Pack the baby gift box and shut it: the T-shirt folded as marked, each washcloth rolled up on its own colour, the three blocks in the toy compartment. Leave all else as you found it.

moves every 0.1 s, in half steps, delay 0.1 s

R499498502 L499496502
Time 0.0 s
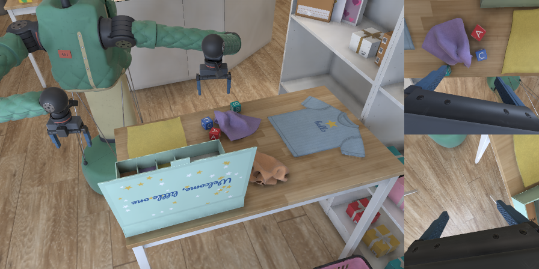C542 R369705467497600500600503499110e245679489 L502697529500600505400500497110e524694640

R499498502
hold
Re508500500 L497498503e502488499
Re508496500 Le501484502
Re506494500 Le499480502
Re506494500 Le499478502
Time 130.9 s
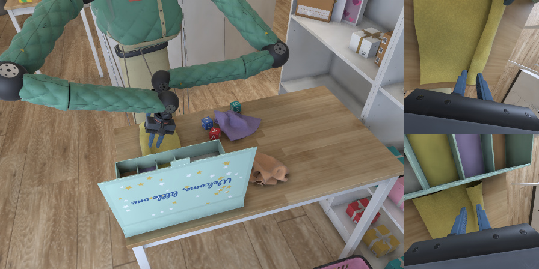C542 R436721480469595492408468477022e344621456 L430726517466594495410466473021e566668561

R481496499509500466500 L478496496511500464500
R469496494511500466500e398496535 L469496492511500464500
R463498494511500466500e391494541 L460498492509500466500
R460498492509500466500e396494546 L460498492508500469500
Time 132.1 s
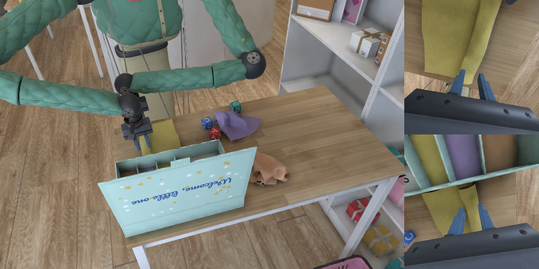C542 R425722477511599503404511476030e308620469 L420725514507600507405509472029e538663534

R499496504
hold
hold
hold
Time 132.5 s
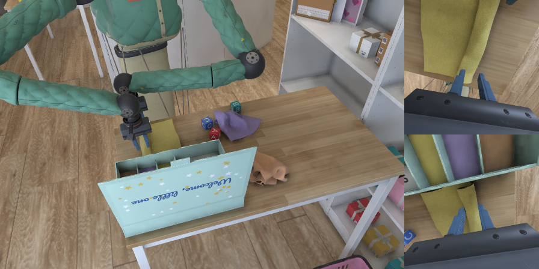C542 R425722477511599503404511476030e308620469 L420725514507600506405509472029e538663534

R496514501502500493500 L498514501502500493500
R492530500504500486500 L495532497504500486504
R489534499505500482500 L493536498505502482500
R494528500503500482500 L498530501503500482500
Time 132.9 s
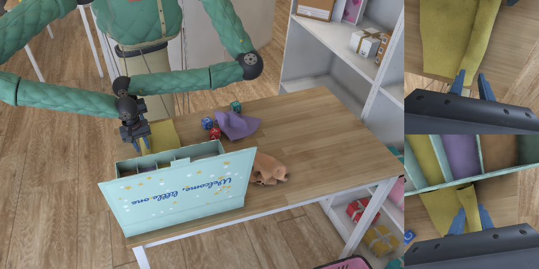C542 R424725477515599505404516476030e305621471 L420729514512599508405514472029e534664532

R498524501501500489500 L501526502501500489497
R503522503501500496500 L503522503e489502497
R505518503 L502518501500500500500
R503514503500500500494 L502514501500500500491
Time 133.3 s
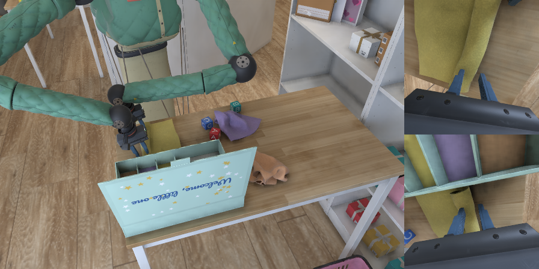C542 R423732476524597507406525476030e301624473 L419735513521597510407523473033e530665531

R504506505 L503506503
R504500505500500500489 L504500505500500500484
R506498507 L508500506
R508498506500500500491 L510498506500500500484
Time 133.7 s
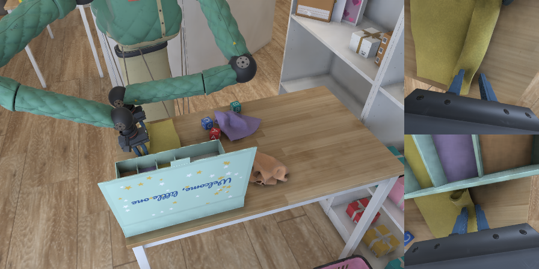C542 R423734477524597507406525476018e302626473 L420737513521597510407523473027e529665531

R510496506500500500491 L509500504
R507498504500500500496 L509500504500500500494
R508498506 L510498506
R508498506 L510498506
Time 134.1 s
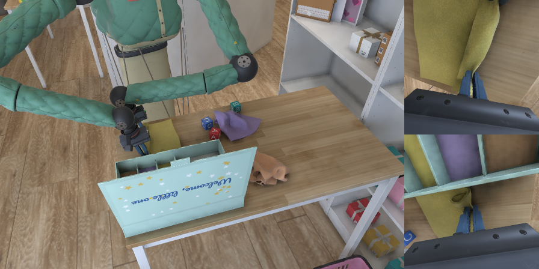C542 R425733477524597507406525476007e303626473 L421736514521597510407523473006e531665531

hold
R503500503 L505498505
R503500503
R503498503e510496493
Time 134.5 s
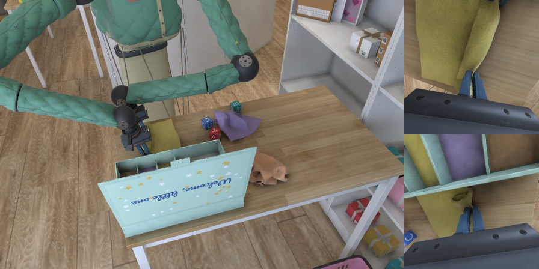C542 R426733478524597507406525476007e304626472 L422736514521597510407523473006e532665532

hold
hold
hold
R503488503494500516500 L504488505496500516500
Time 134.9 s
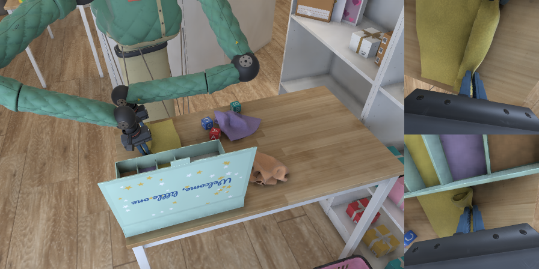C542 R426733478524597507406525476007e304626472 L422736514521597510407523473006e532665532

R507478502490500532500 L508478506492500531500
R514476504489500536500 L512476507489500536500e575504545
R514476504490500538490 L512478507489500536500e572506550
R512478505490500538500 L508480506489500536500e570510557
